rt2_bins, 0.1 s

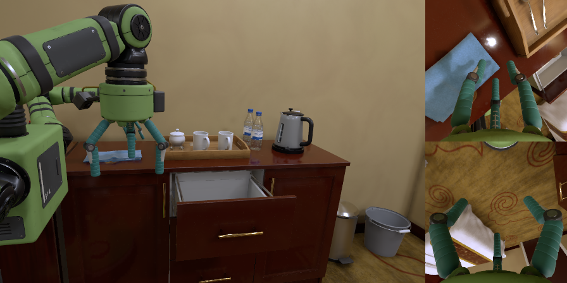R 348 -281 483, 0 0 -100, 0 100 0, 102. L 321 534 318, 42 13 -90, 91 -9 41, 44. Camera 384 -742 659, 23 94 -26, 97 -22 5

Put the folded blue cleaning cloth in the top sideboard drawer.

0 128 128 128 128 128 128 0 126 131 125 139 145 121 152
